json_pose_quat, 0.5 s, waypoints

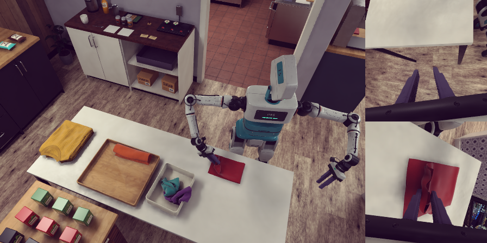R 312 -319 35, 18 65 -74, 19 71 67, 25. L 468 366 140, 27 -45 -85, -95 2 -31, 38. Base. Camera 1322 -460 1721, -63 -7 -77, -11 99 -1
{"right": {"position": [0.312, -0.319, 0.035], "rotation": [0.048, 0.124, 0.924, 0.357], "gripper": 0.025}, "left": {"position": [0.468, 0.366, 0.140], "rotation": [0.054, 0.648, -0.712, 0.265], "gripper": 0.038}, "base": [0.000, 0.000, 0.000]}

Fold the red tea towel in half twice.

{"right": {"position": [0.292, -0.397, 0.045], "rotation": [0.044, 0.126, 0.931, 0.340], "gripper": 0.028}}
